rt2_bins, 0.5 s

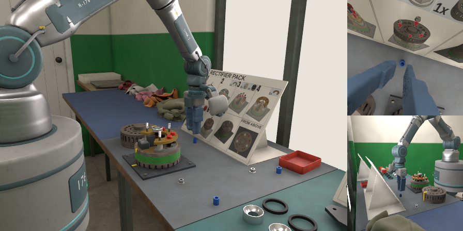R 521 359 55, 0 0 -100, 40 -92 0, 20. Camera 328 -631 399, 10 96 -27, 99 -11 0

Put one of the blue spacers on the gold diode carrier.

0 128 128 118 129 128 129 199
